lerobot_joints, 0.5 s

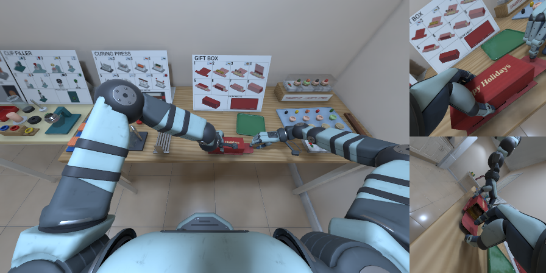R joints 100 57 41 81 -3 -59 -117, 478 -249 27, 2 42 -91, 4 90 43, 17, tips 13 19 104, 13 60 105, 5 37 62, -9 34 56. L joints 114 -3 52 103 39 25 17, 483 -87 42, -2 -31 -95, -100 5 0, 58, tips 13 -4 105, 17 -75 105, 3 -76 105, -10 -76 102. Torso joints 683. Base. Head 0 54. Camera 127 -3 606, 58 0 -81, 0 -100 0
{"right_j1.pos": 99.8, "right_j2.pos": 57.1, "right_j3.pos": 40.9, "right_j4.pos": 81.0, "right_j5.pos": -3.3, "right_j6.pos": -58.7, "right_j7.pos": -117.2, "right_grip.pos": 21, "right_thumb_x.pos": 12.7, "right_thumb_y.pos": 18.6, "right_thumb_z.pos": 104.2, "right_index_x.pos": 12.6, "right_index_y.pos": 59.9, "right_index_z.pos": 105.2, "right_middle_x.pos": 5.3, "right_middle_y.pos": 36.7, "right_middle_z.pos": 62.3, "right_ring_x.pos": -8.7, "right_ring_y.pos": 33.7, "right_ring_z.pos": 55.7, "left_j1.pos": 113.5, "left_j2.pos": -3.3, "left_j3.pos": 51.8, "left_j4.pos": 103.3, "left_j5.pos": 38.9, "left_j6.pos": 25.3, "left_j7.pos": 16.6, "left_grip.pos": 72, "left_thumb_x.pos": 12.9, "left_thumb_y.pos": -4.5, "left_thumb_z.pos": 104.5, "left_index_x.pos": 17.3, "left_index_y.pos": -75.3, "left_index_z.pos": 105.2, "left_middle_x.pos": 2.8, "left_middle_y.pos": -75.7, "left_middle_z.pos": 105.0, "left_ring_x.pos": -10.3, "left_ring_y.pos": -75.5, "left_ring_z.pos": 102.0, "t1.pos": 682.8, "forward.pos": 0.0, "left.pos": 0.0, "turn_left.pos": 0.0, "pan.pos": 0.0, "tilt.pos": 54.4}

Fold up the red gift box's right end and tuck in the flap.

{"right_j1.pos": 94.5, "right_j2.pos": 57.9, "right_j3.pos": 45.1, "right_j4.pos": 78.5, "right_j5.pos": -7.2, "right_j6.pos": -61.8, "right_j7.pos": -115.2, "right_grip.pos": 22, "right_thumb_x.pos": 12.8, "right_thumb_y.pos": 18.0, "right_thumb_z.pos": 104.2, "right_index_x.pos": 12.8, "right_index_y.pos": 60.3, "right_index_z.pos": 105.2, "right_middle_x.pos": 5.3, "right_middle_y.pos": 36.6, "right_middle_z.pos": 62.2, "right_ring_x.pos": -8.7, "right_ring_y.pos": 33.7, "right_ring_z.pos": 55.8, "left_j1.pos": 115.3, "left_j2.pos": -2.8, "left_j3.pos": 52.8, "left_j4.pos": 104.1, "left_j5.pos": 39.7, "left_j6.pos": 24.0, "left_j7.pos": 17.2, "left_grip.pos": 54, "left_thumb_x.pos": 13.9, "left_thumb_y.pos": -47.5, "left_thumb_z.pos": 93.5, "left_index_x.pos": 16.9, "left_index_y.pos": -48.4, "left_index_z.pos": 101.3, "left_middle_x.pos": 3.3, "left_middle_y.pos": -63.1, "left_middle_z.pos": 103.2, "left_ring_x.pos": -10.7, "left_ring_y.pos": -69.8, "left_ring_z.pos": 101.5, "t1.pos": 682.9, "forward.pos": 0.0, "left.pos": -0.1, "turn_left.pos": 0.0, "pan.pos": 0.0, "tilt.pos": 54.4}
